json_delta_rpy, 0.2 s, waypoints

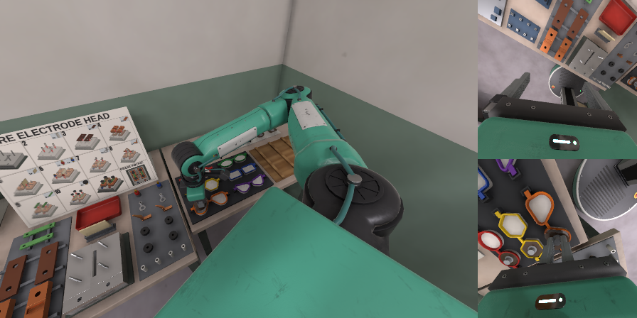R 412 -219 50, 0 0 -100, -79 62 0, 14. L 478 249 291, 0 0 -100, 0 -100 0, 110. Base. Head -49 45. Camera 107 -61 582, 45 -53 -71, -76 -65 0

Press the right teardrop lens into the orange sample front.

{"right": {"position": {"x": -1.7, "y": 0.6, "z": -14.1}, "grip": 0.00}, "left": {"position": {"x": 0.2, "y": 0.2, "z": -0.1}, "rotation": {"roll": 0.0, "pitch": -0.1, "yaw": 0.0}}, "base": {"forward": 0.1, "left": -0.1, "turn_left": 0.0}, "head": {"pan": 0.2, "tilt": -0.1}}
